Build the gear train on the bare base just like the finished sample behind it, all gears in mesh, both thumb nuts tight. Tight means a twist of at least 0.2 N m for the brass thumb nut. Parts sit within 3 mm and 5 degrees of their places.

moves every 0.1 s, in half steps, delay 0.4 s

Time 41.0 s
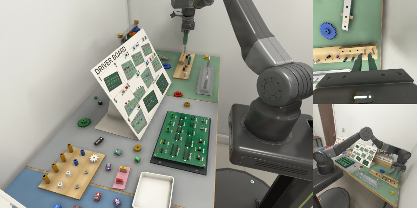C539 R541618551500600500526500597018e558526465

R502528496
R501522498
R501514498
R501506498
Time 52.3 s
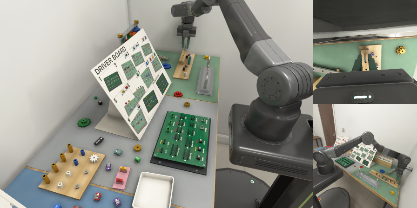C539 R543629559502600508597500476018e557534470

R501498498
R501488498
R501470498
R502444496
R504420493
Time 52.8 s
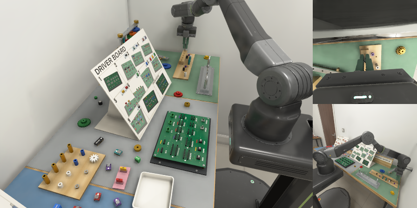C539 R543629558502600508597500476005e557534470

R508410481
R515416465
R524430443
R535444419
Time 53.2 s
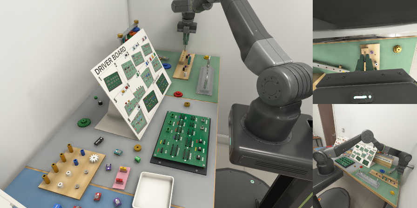C539 R543621558502600508597500476005e558531468

R541460399
R545478388
R548490383498502499500
R549496381
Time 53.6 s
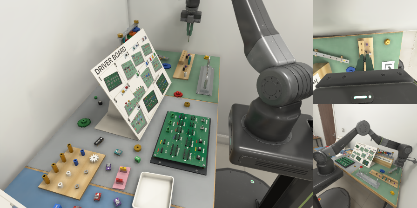C539 R548603547502600508597500476005e563512456

R546504386
R544514394
R537528411
R528544429500502500500
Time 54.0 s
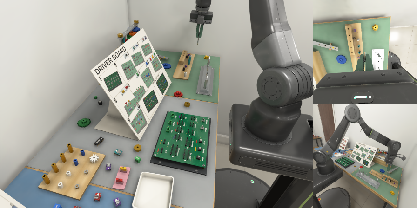C539 R558600522502600508597500475005e570494439

R518556451
R511564472
R505562487
R501552494
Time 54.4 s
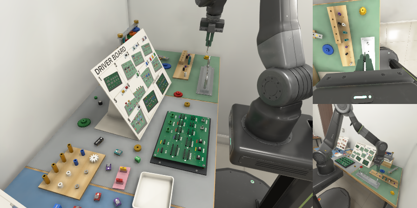C539 R566606503502600508597500474005e574487429

R499536497
R501526498
R501518498
R501512498
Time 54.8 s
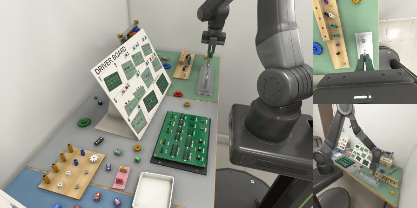C539 R567619499502600508597500474005e572491434

hold
hold
hold
R499500497
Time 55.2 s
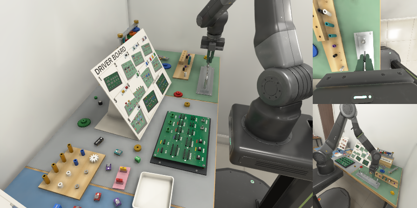C539 R567624499502600508597500474005e571493437

R498502499
R500504500
R501506498
R501510498
R499510497
R499510497
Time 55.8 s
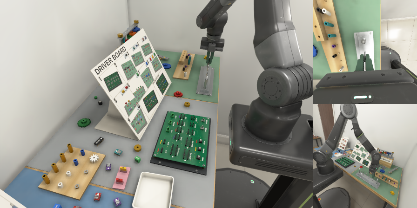C539 R567625500502600508597500474005e571493438

R501510498
R501510498
R501510498
R501510498
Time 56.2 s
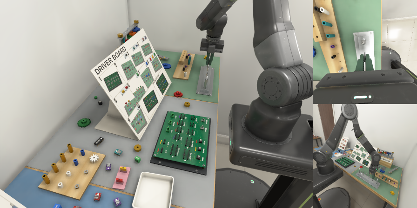C539 R567627499502600508597500474005e570495439

hold
hold
hold
hold
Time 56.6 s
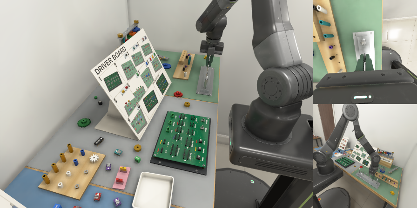C539 R567630499502600508597500474005e569496441

hold
R499500497500500500513
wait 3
R501500498
hold
R500490500
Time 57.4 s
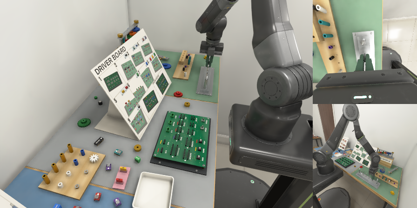C539 R567630499502600508597500474006e569496441

R500472500
R502452505
R505438516
R508436539500498500500
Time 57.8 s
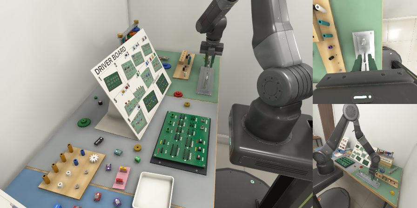C539 R567630499502600508597500474018e569496441

R513444564500496500500
R516460588500494500515
R521476607500494500500
R523488617500492500500
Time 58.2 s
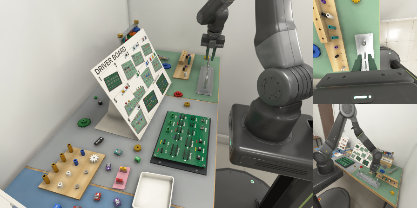C539 R568617504502600508597500475018e573492436

R521500616500492500500
R520516605503492499500
R517530587503494499500
R512540561
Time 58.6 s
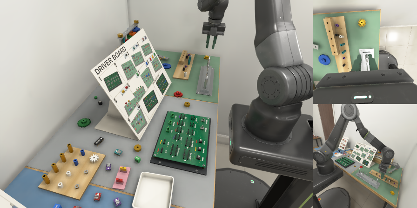C539 R572612526501600508598500479033e575499447

R508546539
R506542519
R501532507
R500522500
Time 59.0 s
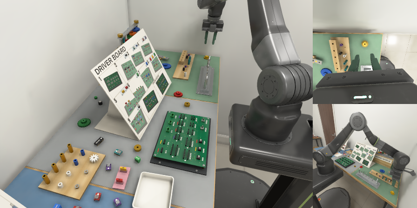C539 R575618546501600508599500484033e576512461

R499514497
R501508498
hold
hold
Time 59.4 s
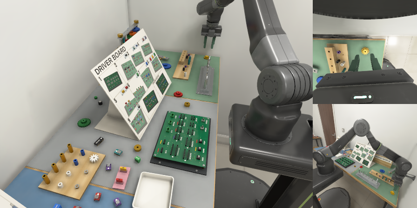C539 R576625549501600508599500484033e575518465

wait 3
R499512497503520499500
R501528498508540498500
R501538498511550497500
R504540497509548496500
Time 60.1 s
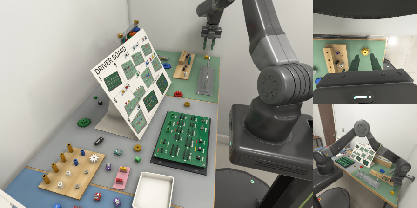C539 R576626549501600508599500484033e575518465

R503536499506530497500
R501530498
R499516497
R499508497
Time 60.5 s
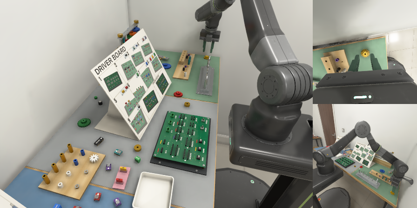C539 R576633549506599513590500456033e573521466

R501504498
hold
hold
hold
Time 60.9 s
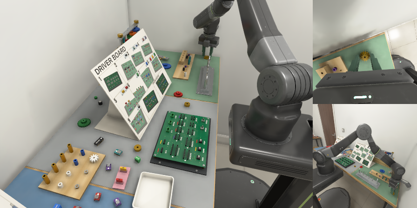C539 R576638549508599514586500448033e572523468

hold
R499498497500502500467
hold
R501498498
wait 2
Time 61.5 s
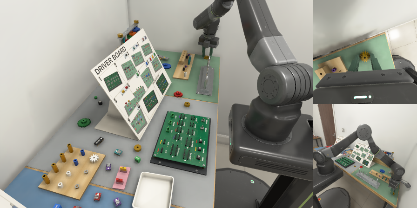C539 R576639549508599514586500449033e572523468

hold
R501488498
R501472498
R499446497
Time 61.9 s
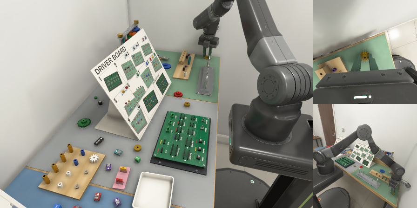C539 R577639549508599514585500448022e572523468

R499422497
R498410492
R497414480
R493426459500498500500
R487440436500494500500
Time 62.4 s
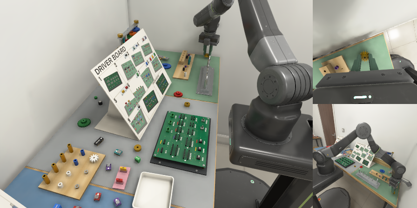C539 R576633549508599514585500448022e573520466

R482454413500492500500
R477470392498490499500
R474484381497490501500
R473492378499488502500
